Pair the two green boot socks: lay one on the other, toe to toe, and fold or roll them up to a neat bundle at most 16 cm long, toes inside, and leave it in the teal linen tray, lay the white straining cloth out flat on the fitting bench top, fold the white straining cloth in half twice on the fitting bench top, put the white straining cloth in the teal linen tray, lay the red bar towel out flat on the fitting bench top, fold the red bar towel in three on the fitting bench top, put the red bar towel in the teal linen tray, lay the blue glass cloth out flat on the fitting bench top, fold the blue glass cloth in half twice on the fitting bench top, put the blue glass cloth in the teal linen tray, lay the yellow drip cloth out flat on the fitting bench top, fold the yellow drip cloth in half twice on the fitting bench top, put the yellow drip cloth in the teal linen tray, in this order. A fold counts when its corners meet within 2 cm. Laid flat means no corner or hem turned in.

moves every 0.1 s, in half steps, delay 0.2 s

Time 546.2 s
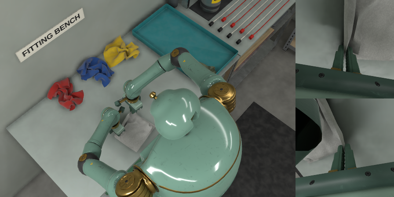C561 R486884440498600493432503574004e552788463 L465892413505600503570499429007e454812347

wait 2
R507498502503498500500 L503492500
R508494501503496500500 L501480502500498503500
R510486500501494502500 L501466502
R512480499502494503500 L501454502501498502497
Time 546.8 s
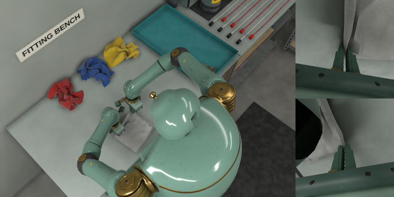C561 R486883440498600494432503573004e552787463 L465890413505600503570499429006e453811346

R512472496505492504500 L501444502501498502500
R515466494504490502500 L503442500500498503500
R517458492 L507438500
R518454491e459466486 L512436496500500500500
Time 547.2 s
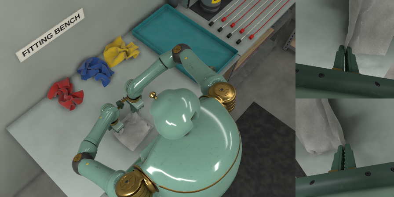C561 R487878439496600496428500569004e554784465 L464880413503600505571501430005e449807346

R523448490 L522440489500500500507
R525442486 L527444480
R528442484 L530446477
R528440484 L532444479
